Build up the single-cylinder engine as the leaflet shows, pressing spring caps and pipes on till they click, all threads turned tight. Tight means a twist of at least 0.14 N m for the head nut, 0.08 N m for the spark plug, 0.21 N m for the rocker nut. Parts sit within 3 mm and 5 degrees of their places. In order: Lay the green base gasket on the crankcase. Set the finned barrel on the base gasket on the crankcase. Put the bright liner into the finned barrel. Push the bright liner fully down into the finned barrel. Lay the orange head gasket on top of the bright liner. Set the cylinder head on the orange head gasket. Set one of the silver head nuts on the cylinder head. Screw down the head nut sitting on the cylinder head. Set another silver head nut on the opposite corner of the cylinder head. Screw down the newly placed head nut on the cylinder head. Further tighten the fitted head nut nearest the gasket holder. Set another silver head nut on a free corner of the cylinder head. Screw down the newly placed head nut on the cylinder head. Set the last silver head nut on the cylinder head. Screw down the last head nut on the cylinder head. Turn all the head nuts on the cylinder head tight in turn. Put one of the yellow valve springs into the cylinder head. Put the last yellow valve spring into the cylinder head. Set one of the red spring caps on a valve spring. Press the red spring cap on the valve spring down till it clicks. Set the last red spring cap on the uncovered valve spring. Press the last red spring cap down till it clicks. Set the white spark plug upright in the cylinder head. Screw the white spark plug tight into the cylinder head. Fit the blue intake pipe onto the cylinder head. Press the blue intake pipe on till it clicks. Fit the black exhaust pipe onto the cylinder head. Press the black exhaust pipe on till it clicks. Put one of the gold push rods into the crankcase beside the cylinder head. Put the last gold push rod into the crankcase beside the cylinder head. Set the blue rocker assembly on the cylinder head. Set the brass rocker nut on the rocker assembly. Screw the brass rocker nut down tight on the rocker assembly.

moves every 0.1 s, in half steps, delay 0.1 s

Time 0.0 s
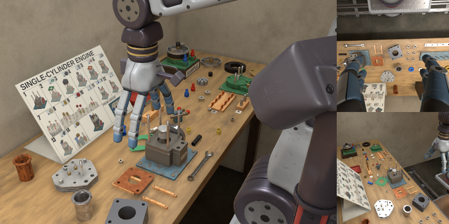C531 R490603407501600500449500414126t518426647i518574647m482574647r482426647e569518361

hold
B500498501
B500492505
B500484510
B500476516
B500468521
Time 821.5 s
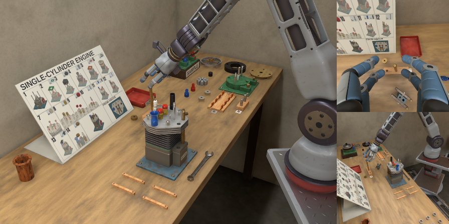C531 R486649552448579531553502585041t518467647i518524647m482524647r482476647e567533484

R500502500496510492500t500511500i500496500m500496500r500504500
R499500497496510492500t500508500i500498500m500499500r500502500
R498502499494510491500t500513496i500479493m500479493r500521493
R500502500494512491500t500501500i500499500m500499500r500501500
R500502500492516490500t500501500i500499500m500499500r500501500
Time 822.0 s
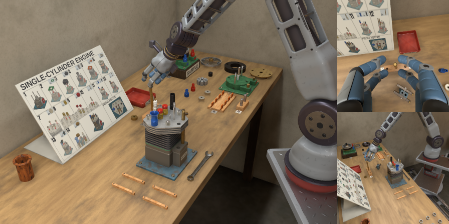C531 R486649552456584532560501580014t518481645i518512644m482512644r482489644e565533483

R501502498489520488500t500498502i500509503m500509503r500491503
R500504500486522485500i500505501m500505501r500495501
R500504500483528483500
R500504500480534479500
R498504499469546474500
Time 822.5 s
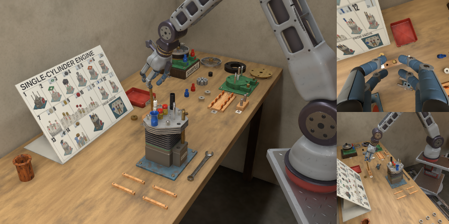C531 R487650551475593528577501564025t518479647i518520647m482520647r482480647e560536484

R498508499457558470500
R498508499454558475500
R500506500459548482500
R501502498475528490500
R501502498489512498500
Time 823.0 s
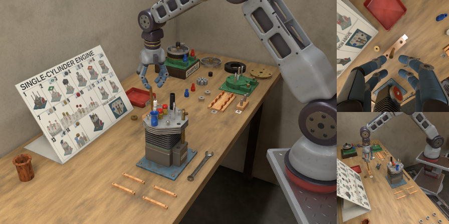C531 R487651551500600501596500526025t518479647i518520647m482520647r482480647e551548493

hold
R502502501500500500500
hold
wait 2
R494514501
R493528503
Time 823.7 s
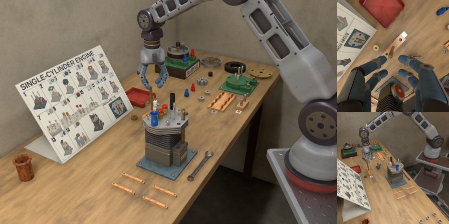C531 R488652550500600500597500525025t518479647i518520647m482520647r482480647e551548494

R494538501
R500534500
R500522500
R500508500
hold
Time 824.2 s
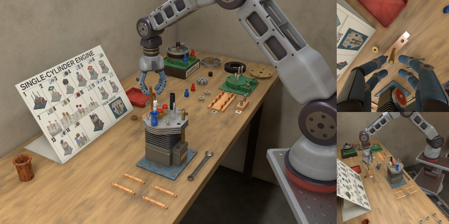C531 R487659551500600500597500525025t518479647i518520647m482520647r482480647e549551495

hold
R502500501t500504500i500496500m500497500r500504500
R506500502t500505500i500495500m500495500r500505500
R506500502t500506500i500495500r500505500
R506500502t500505500i500495500m500495500r500505500
Rt500505500i500495500m500495500r500505500
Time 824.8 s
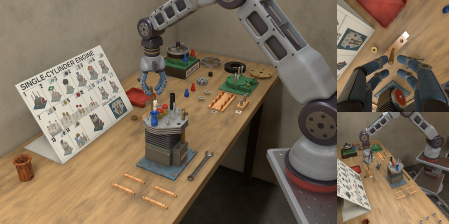C531 R488659551500600500597500525015t518484647i518516647m482516647r482484647e549550495

Rt500505500i500495500m500495500r500505500
Rt500505500i500495500m500495500r500505500
Rt500500499i500499500m500495500r500505500
R500500500t500500499i500500499m500495500r500505500
Rm500495500r500505500
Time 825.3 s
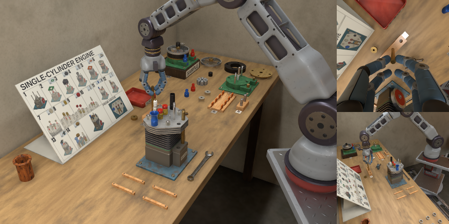C531 R488659551500600500597500525010t518487647i518513647m482509647r482492647e549550495

Rt500502499i500496498m500499499r500502499
Rt500507497i500489496m500493496r500507496
Rt500509496i500486495m500490494r500510494
Rt500507498i500490497m500492497r500507497
Rt500507498m500493497r500507497
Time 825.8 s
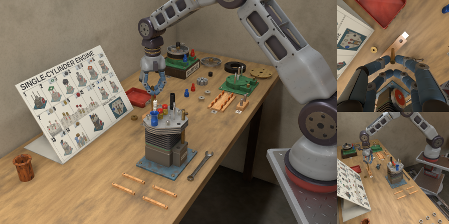C531 R488659551500600500597500525007t518488646i518511646m482506645r482495645e549550496

R500496500i500490497m500492497
R500480500t500507497i500489496r500508496
R500460500i500488495
R500436500t500508497m500491496r500509496
R500418500i500488495
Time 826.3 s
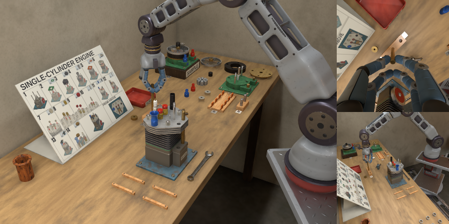C531 R488651551500600500597500525007t518489647i518512647m482506646r482494645e551548494

R500398500
R501384498t500509496i500487494m500490495r500510495
R504376488
R508378471t500511495i500485493m500488494r500512494
R517394444t500512494i500483492m500486493r500514493
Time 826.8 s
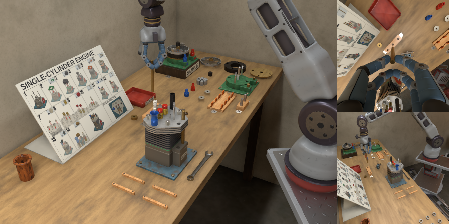C531 R489625549500600500597500525006t518489647i518511647m482506645r482495645e558539487

R524412419t500513494i500481491m500484492r500516492
R530432397t500514493m500483491r500517491
R532450386t500513494i500480491
R534462380
R535468379
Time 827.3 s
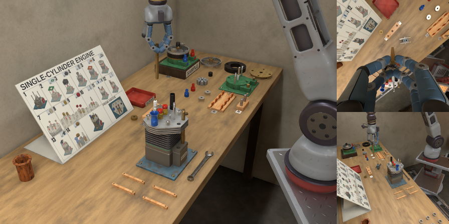C531 R495606525500600501597500525006t518489646i518511647m482506645r482495645e572525468

R535470379
R535472379
R535474379
R535476379
R534492380
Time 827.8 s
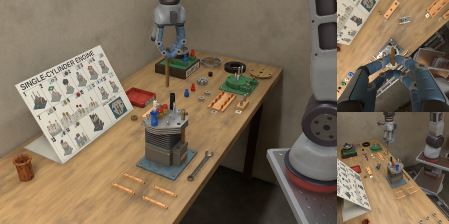C531 R505599494500600501597500525006t518489646i518511647m482506645r482495645e590518451

R531516388
R523556414
R517584444
R508582471
R502558489
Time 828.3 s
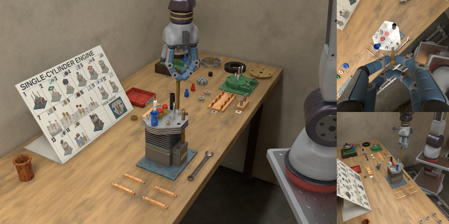C531 R511610471500600501597499525006t518489646i518511647m482506645r482495645e597517447

R500532500
hold
hold
hold
hold
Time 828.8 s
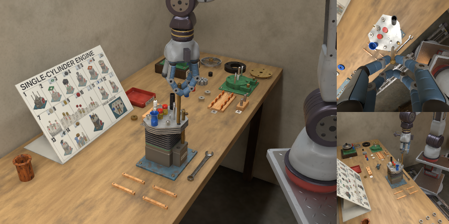C531 R511616471500600500597500525006t518489646i518511647m482506645r482495645e595517447

R499506502
R498512503501502498500
R498518503
R500518500
R500514500
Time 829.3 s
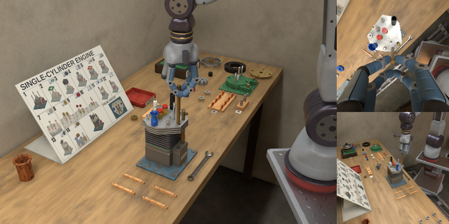C531 R511619471501600501597499524006t518489646i518511646m482506645r482495645e593517448

hold
hold
hold
R500514500
R500532500
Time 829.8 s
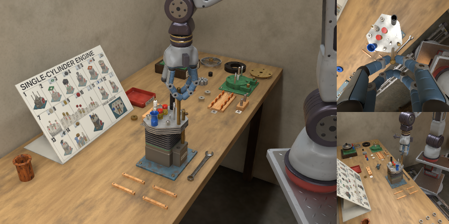C531 R511622471501600501597499524006t518489646i518511646m482506645r482495645e592517448

R500550500
R500556500
R500560500
R500560500502500501500
R500556500
